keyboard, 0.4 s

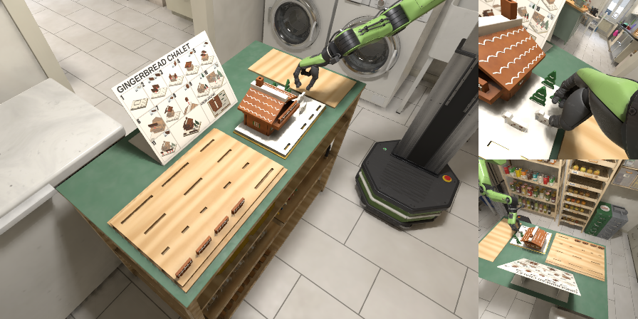R 244 740 955, -9 99 -14, -83 0 56, 24, tips 15 28 125, 24 66 126, 6 66 126, -10 40 66. Base. Camera 836, -1 78 62, 100 1 0

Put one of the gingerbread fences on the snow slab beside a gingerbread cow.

> r37
